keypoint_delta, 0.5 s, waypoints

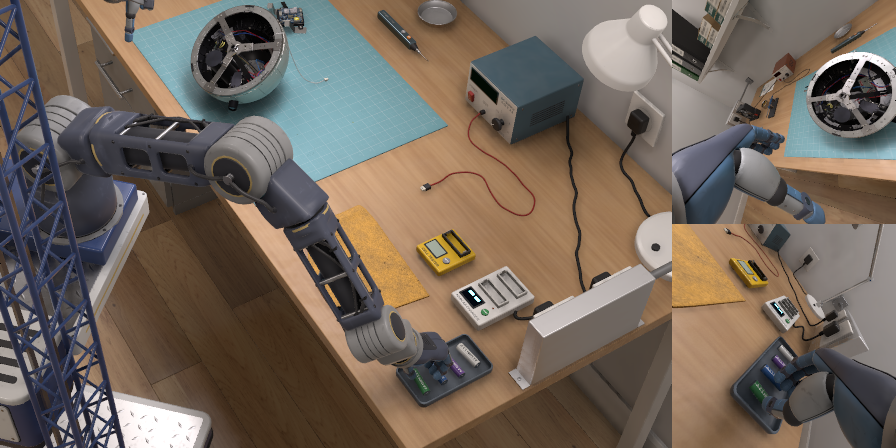R 174 1517 1019, 0 100 0, 86 0 51, 20, tips 13 23 104, 18 56 105, 3 56 105, -10 55 102. L -347 1320 1670, 0 100 0, -24 0 -97, 81, tips 13 10 103, 18 -89 104, 3 -89 105, -11 -90 102. Camera 2313, 2 75 66, 100 -2 0

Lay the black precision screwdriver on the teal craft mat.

R452474594489501492511501505t499493500i500506500m500506500r500508500 L500500500500500500500500500
